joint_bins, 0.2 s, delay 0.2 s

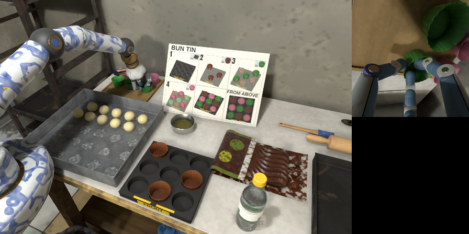R joints -5 69 -20 52 27 43 -15, 766 -34 49, 33 0 -94, 94 -1 33, 16, tips 0 -16 147, 13 8 147, -14 8 147. Torso joints 556. Base. Camera -77 -647 706, 68 35 -64, 44 -90 -3

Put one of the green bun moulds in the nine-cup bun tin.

128 128 128 128 128 128 128 22 128 131 128 126 126 128 129 127 128 128 128 128 128
